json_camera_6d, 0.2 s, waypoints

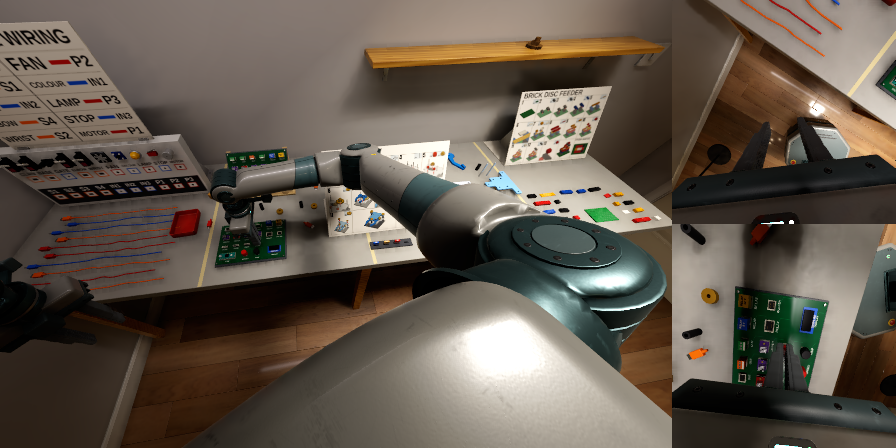R -274 57 773, 0 59 81, 14 80 -58, 4. L -542 243 524, -1 58 81, 66 -61 44, 50. Base. Head -33 54. Camera 695, 0 -59 -81
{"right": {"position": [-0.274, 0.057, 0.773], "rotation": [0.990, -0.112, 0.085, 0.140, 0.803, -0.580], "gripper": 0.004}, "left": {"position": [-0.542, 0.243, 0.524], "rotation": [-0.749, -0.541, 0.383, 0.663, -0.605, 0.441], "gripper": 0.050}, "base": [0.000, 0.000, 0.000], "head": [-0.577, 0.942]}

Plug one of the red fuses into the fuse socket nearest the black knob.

{"right": {"position": [-0.273, 0.062, 0.780], "rotation": [0.990, -0.112, 0.085, 0.140, 0.802, -0.580], "gripper": 0.000}, "left": {"position": [-0.542, 0.243, 0.524], "rotation": [-0.749, -0.540, 0.384, 0.663, -0.605, 0.442], "gripper": 0.050}, "base": [0.000, 0.000, 0.000], "head": [-0.577, 0.942]}
